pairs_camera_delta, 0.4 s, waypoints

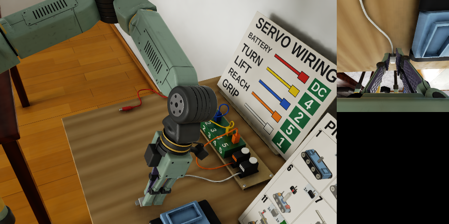R -35 179 750, -32 79 53, 34 61 -71, 15. Base. Camera 678, 0 -75 -66

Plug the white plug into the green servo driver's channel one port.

position x=+80 y=-136 z=+42 rotation rx=+2.3 ry=+19.2 rz=+3.7 grip=-15 | base forward=+0 left=+0 turn_left=+0.0
